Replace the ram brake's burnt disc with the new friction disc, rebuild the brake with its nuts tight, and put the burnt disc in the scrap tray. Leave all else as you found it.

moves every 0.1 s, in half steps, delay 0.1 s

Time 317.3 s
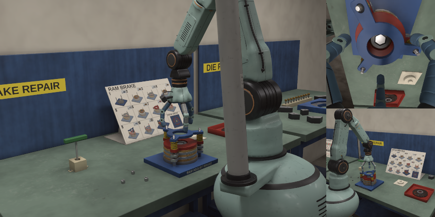C512 R515583556499600500472500596112t500436647i556532647m445532646e552457508

hold
R498484498500496500500t500513500i489495500m511494500
R494462496500492500500
R483442489500486500500i490494500m511494500
R467428482500480500500t500504500i490494500m511494500
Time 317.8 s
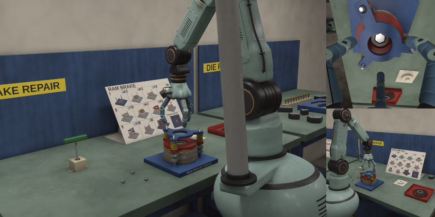C512 R514578555499600500468500595091t500447647i547527647m454527646e554456506

R444428469500476500500t500502500i490494500m511494500
R426440458500474498500t500504500i490494500m510494500
R411466450500474498500t500508500i490494500m510494500
R403494447498474500500t500512500i490494500m510494500
R405526449498474500500t500512500i489494500m510494500
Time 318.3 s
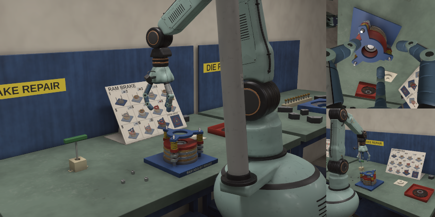C512 R496563545501600501447499585064t500455647i533519647m469518647e557455500

R411552452498474502500t500512500i490494500m509495500
R426576458498476502500t500513500i495497500m504497500
R438592465498478502500t500509500m501499500
R453602474500480502500t500505498i492495497m508495497
R465608482500480502500t500503500i498499500m502499500
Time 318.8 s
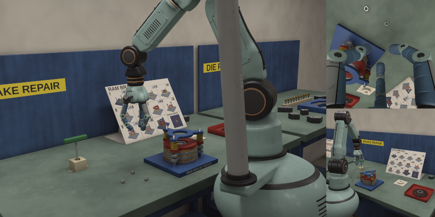C512 R475581534501600500429500571037t500473647i523513647m477513646e538460506

R477610487500480502500t500507498i492495497m508496497
R484608493500482502500t500502501i502501501m498501501
R490592497500486502500
R496572498500490502500m496502502
R500550498500492502500
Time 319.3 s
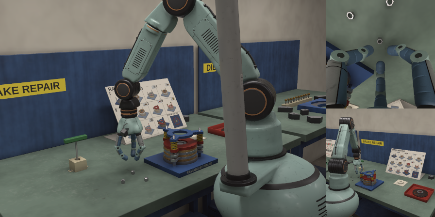C512 R469608531501600501419500559030t500477647i520511646m480511646e517473513

R502534498
R502516500500498500500
R500506500
hold
hold
R502512498500506500500
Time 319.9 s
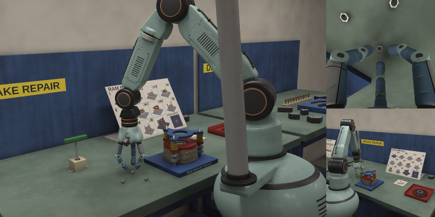C512 R469614531500600501417500556032t500476647i521512646m479512647e512477515

R504526496500512500500
R502530496
R500524498500504500500
R500514500
hold
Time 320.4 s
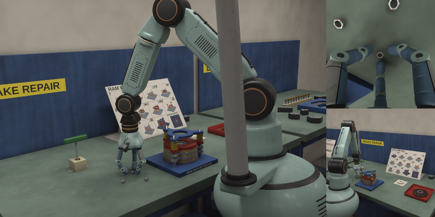C512 R470620530500600501421500561032t500476647i521512646m479512647e509480516

hold
Rt500505500i496498500m504498500
hold
Rt500506500i496498500m505498500
Rt500506500i496498500m505497500
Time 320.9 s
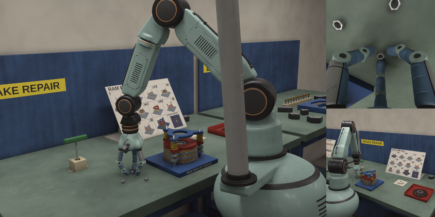C512 R470620530501600500421500561025t500480647i518510646m482510647e509480516

Rt500506499i496498500m504497500
Rt500507499i496498500m505497500
Rt500506500i496498500m505497500
Rt500505500i496498500m505498500
Ri496497500
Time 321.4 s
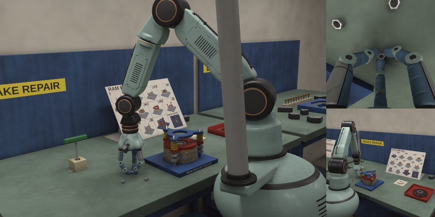C512 R470620530500600501421500561012t500488647i513507647m488507647e509480516

Rt500503498i496498498m505498497
Rt500507496i492495495m510495494
Rt500510494i487492491m514492491
R502494500t500510495m514492492
R502478500t500510495
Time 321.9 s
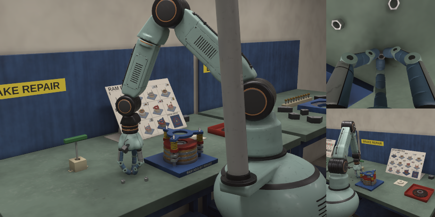C512 R470620530500600501421500561008t500490646i511507646m489506646e509481516

R502456500
R506432502
R516412507
R531402514
R547402524
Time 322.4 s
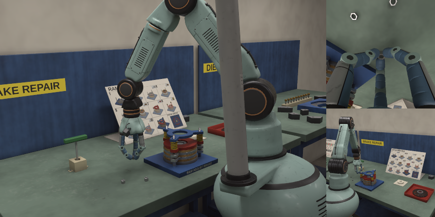C512 R472603531500600501421499561008t500490646i511507646m489506646e519472513

R564410531
R576424534
R584436540
R592450545
R599462547
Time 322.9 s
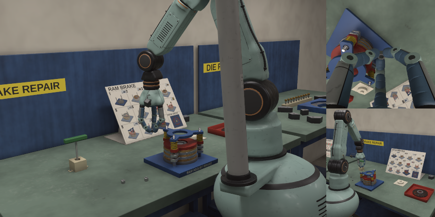C512 R492581540499600501421499561008t500490646i511507646m489506646e543459507

R601474549500500498500
R605482551
R603492549
R601504547
R590512543
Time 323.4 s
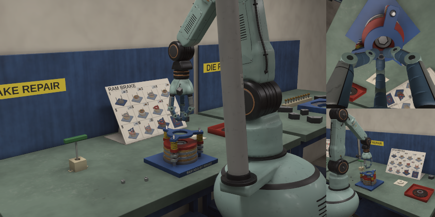C512 R520576553499600500421499561008t500490646i511507646m489506646e558455501

R570518535
R549522524
R529522515
R514516507
hold
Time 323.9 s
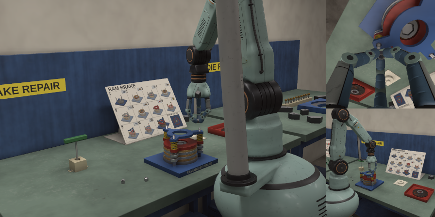C512 R535581560500600500421500561008t500490646i511507646m489506646e559455503

R502502500
hold
hold
R502510498
R506520494
R504522496
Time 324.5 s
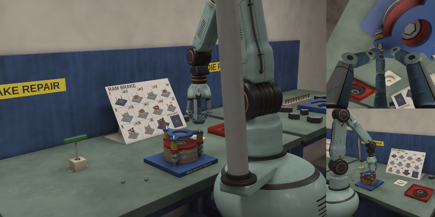C512 R535582559500600501421500561008t500490646i511507646m489506646e558455504

R502518498
R500516500
R500514500500506500500
R500510498500544500500
R498504498500586500500
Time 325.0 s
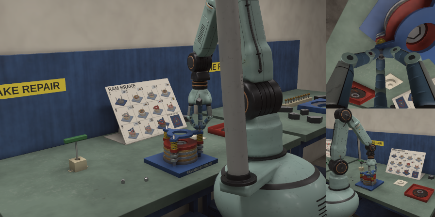C512 R536587559500600501422500562008t500490646i511507646m489506646e556456508

R498504498500604500500
R498504498500608500500
R498504498500608500500
R498504500500610500500
R498504500500610500500
